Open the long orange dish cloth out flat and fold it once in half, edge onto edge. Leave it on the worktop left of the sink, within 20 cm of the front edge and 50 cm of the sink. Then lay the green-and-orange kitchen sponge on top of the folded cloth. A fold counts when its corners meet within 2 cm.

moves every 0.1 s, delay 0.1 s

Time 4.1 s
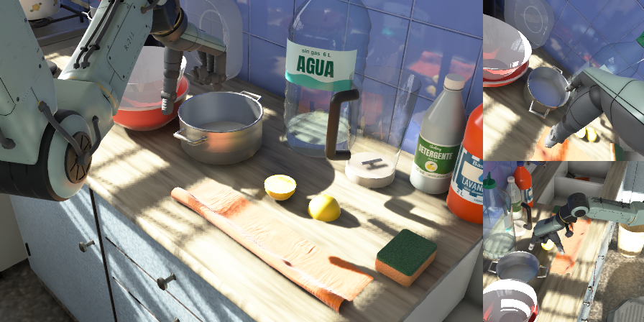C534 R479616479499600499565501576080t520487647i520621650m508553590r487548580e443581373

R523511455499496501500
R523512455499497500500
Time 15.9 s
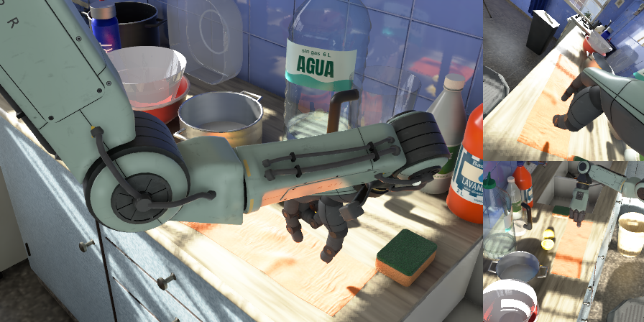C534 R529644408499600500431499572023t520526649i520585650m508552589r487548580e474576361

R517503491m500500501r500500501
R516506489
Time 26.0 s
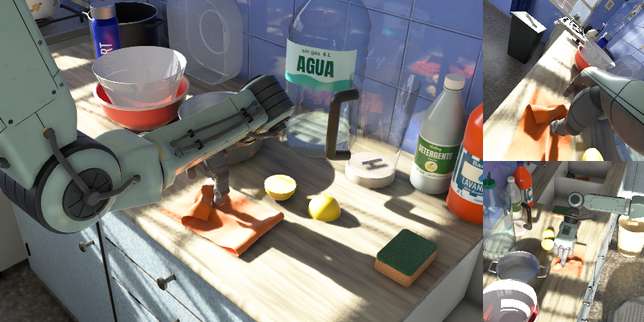C534 R483648453493599508439489578046t519511649i519601650m508553590r487549580e452581365

hold
hold
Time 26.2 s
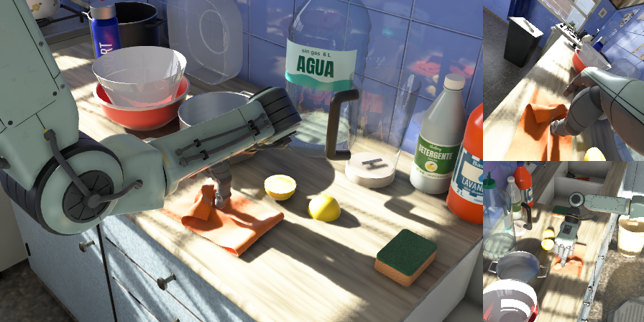C534 R484648452490599512439485578047t519511649i520601650m508553590r487549580e453581365

R499506501
R498511501
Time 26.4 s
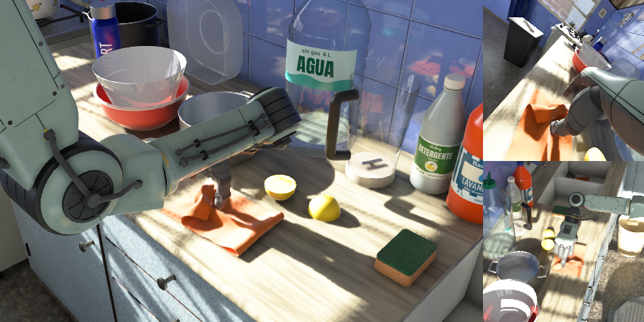C534 R483649453491599512439485578047t519511649i520601650m508553590r487549580e453581365

R494510502
R490506504
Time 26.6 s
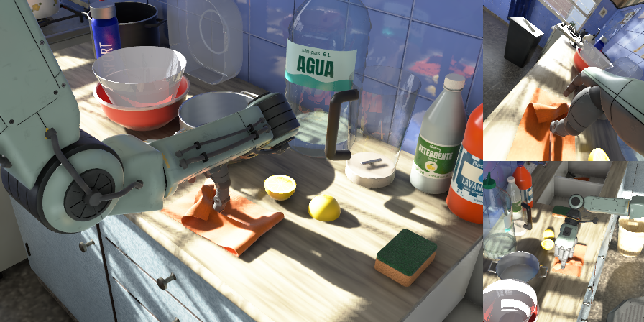C534 R483651453490599511439485578047t519511649i520601650m508553590r487549580e453581365

R487503505
R487500506
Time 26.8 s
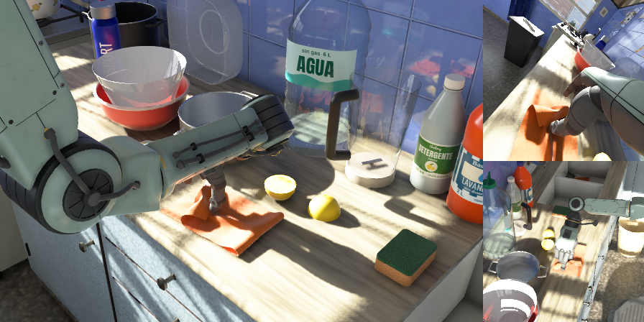C534 R480653454490599511439485578047t519511649i520601650m508553590r487549580e452581365

R486499506
R486498506
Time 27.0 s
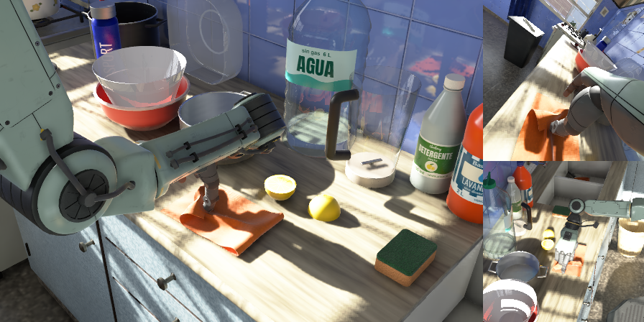C534 R477652455491599511439486578047t519511649i520601650m508553590r487549580e451582365

R486498507
R485498506
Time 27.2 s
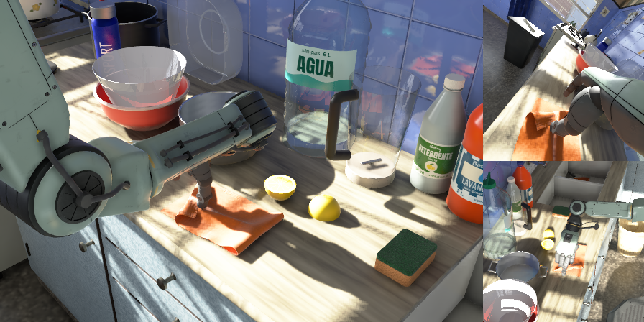C534 R474652457491599511439486578047t519511649i520601650m508553590r487549580e450582364

R484496506
R485495507
